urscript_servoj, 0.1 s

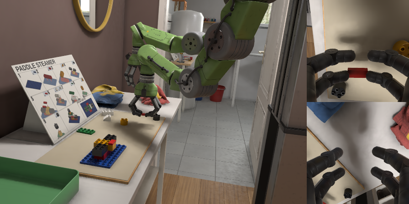R joints 24 0 70 31 135 127 -124, 520 -392 136, 0 0 -100, -57 -82 0, 44, tips 19 -30 146, 18 30 147, -18 29 147, -18 -30 146. L joints -46 22 4 79 132 131 3, 414 -144 52, 0 -1 -100, 100 8 0, 15, tips 19 20 129, 18 -11 127, -18 -21 130, -18 21 131. Torso joints 808. Base. Camera 167 985 433, 18 -95 -26, -98 -20 6
servoj([0.4148, 0.0064, 1.2221, 0.5430, 2.3617, 2.2088, -2.1576]) # right
rq_move(167) # right
set_thumb([0.019, -0.030, 0.146]) # right
set_index([0.018, 0.030, 0.147]) # right
set_middle([-0.018, 0.029, 0.147]) # right
set_ring([-0.018, -0.030, 0.146]) # right
servoj([-0.7962, 0.3840, 0.0644, 1.3784, 2.3104, 2.2872, 0.0438]) # left
rq_move(225) # left
set_thumb([0.019, 0.020, 0.129]) # left
set_index([0.018, -0.011, 0.127]) # left
set_middle([-0.018, -0.021, 0.130]) # left
set_ring([-0.018, 0.021, 0.131]) # left
set_torso([0.808])
set_base([0.000, 0.000, 0.0000])

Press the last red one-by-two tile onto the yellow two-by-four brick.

servoj([0.4153, 0.0073, 1.2211, 0.5428, 2.3621, 2.2077, -2.1576]) # right
set_index([0.018, 0.029, 0.146]) # right
set_middle([-0.018, 0.029, 0.146]) # right
servoj([-0.7364, 0.3260, 0.1188, 1.4209, 2.2497, 2.3741, -0.2451]) # left
rq_move(234) # left
set_thumb([0.019, 0.018, 0.128]) # left
set_index([0.018, -0.009, 0.126]) # left
set_middle([-0.018, -0.009, 0.125]) # left
set_ring([-0.018, 0.009, 0.125]) # left
